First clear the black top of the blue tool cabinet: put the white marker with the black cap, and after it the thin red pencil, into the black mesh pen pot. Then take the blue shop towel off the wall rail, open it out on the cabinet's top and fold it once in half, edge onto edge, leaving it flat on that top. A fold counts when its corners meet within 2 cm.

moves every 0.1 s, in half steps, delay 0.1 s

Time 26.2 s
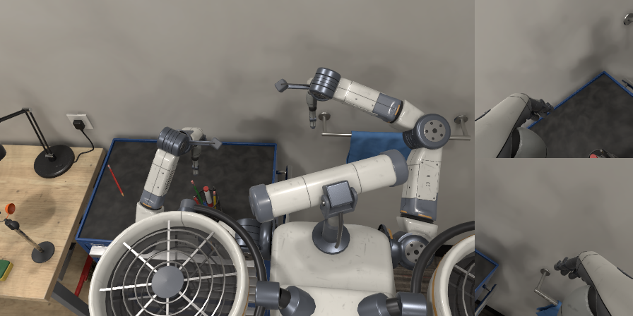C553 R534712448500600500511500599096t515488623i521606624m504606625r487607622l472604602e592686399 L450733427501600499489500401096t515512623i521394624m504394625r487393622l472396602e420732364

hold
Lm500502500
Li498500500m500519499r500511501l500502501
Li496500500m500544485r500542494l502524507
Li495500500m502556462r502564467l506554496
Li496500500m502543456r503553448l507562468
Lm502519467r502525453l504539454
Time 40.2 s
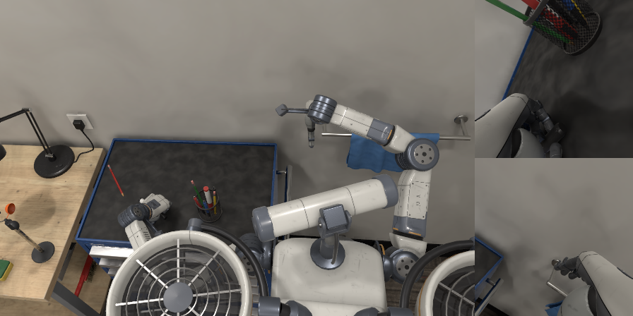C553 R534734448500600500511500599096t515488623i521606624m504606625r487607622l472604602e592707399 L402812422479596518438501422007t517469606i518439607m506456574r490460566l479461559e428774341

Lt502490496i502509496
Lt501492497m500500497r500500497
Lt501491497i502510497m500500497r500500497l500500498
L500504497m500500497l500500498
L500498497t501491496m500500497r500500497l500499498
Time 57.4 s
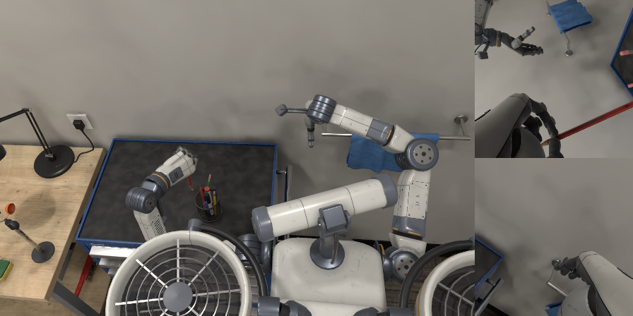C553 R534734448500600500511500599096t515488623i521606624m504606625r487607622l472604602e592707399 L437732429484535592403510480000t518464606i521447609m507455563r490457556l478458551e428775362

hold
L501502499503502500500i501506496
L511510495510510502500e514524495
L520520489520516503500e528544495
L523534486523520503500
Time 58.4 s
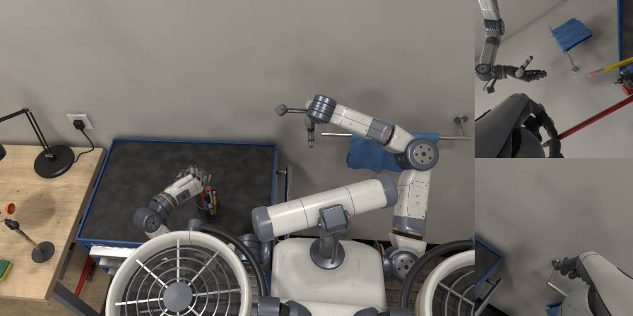C553 R534734448501600500511500599096t515488623i521606624m504606625r487607622l472604602e592707399 L444748425503513599401510502000t518464606i519447608m507455563r490457556l478458551e446796360

L500564503500500500500
L500564503
L500558503
L497554503
L499548501
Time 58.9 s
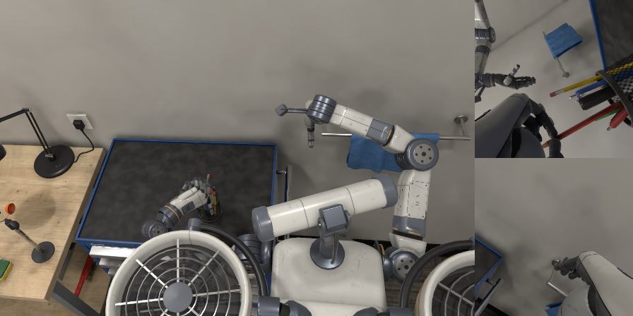C553 R534734448501600500511500599096t515488623i521606624m504606625r487607622l472604602e592707399 L444764426503512599401510502000t518464606i519447608m507455563r490457556l478458551e457803356

L500538503
L500522503
L500506500
hold
hold
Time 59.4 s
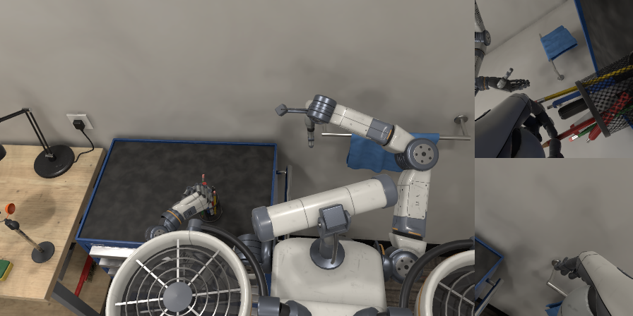C553 R534734448501600500511500599096t515488623i521606624m504606625r487607622l472604602e592707399 L444770426503513599401510502000t518464606i519447608m507455563r490457556l478458551e460804355

hold
hold
Lt500497499i500504498
Lt500499500i500501500
Lt500502500i500498500
Lt500504500i500496500
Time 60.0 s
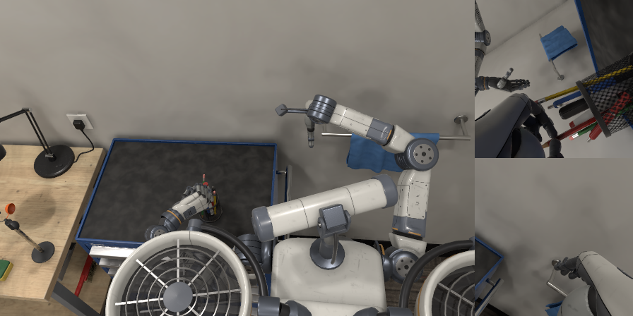C553 R534734448501600500511500599096t515488623i521606624m504606625r487607622l472604602e592707399 L444769426503513599401510502000t518465607i519446609m507455563r490457556l478458551e460804355

Lt500507500i499491499m500500501r500501501l500500501
Lt500508501i499488500m500501505r500502504l500502504
Lt500504500m500501506l500501503
Lt499501500i499495500m500500506r500501507l501502505
Lm500500506r500501505
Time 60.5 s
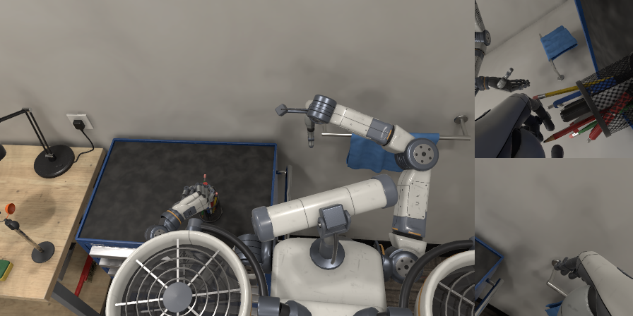C553 R534734448501600500511500599096t515488623i521606624m504606625r487607622l472604602e592707399 L444769426503513599401510502012t518472607i518434608m507456568r490459560l478460554e460804355

Lm500500506r500500504l500500503
Lr500500502l500500503
Lr500500502l500500502
L499496499l501501502
L496480493
